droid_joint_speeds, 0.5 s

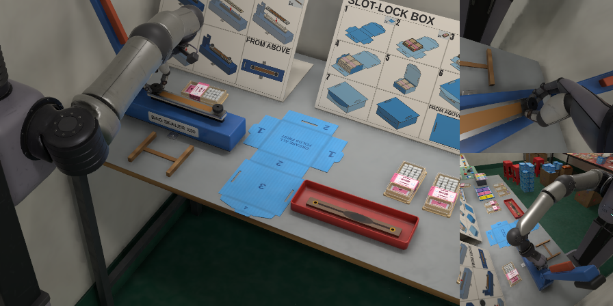R joints 102 -2 23 42 11 -79 -120, 544 12 94, 0 0 -100, -60 80 0, 17, tips 10 25 104, 20 54 105, 7 53 104, -8 34 49. Torso joints 771. Camera -685 -938 1239, 64 38 -67, 49 -87 -3

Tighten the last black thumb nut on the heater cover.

[0.03, 0.02, 0.00, 0.05, 0.01, 0.04, 0.01, 0.98, 0.003, 0.000, -0.003, 0.000, 0.000, 0.000, 0.000, 0.000, 0.000, 0.000, 0.002, -0.002, 0.000]
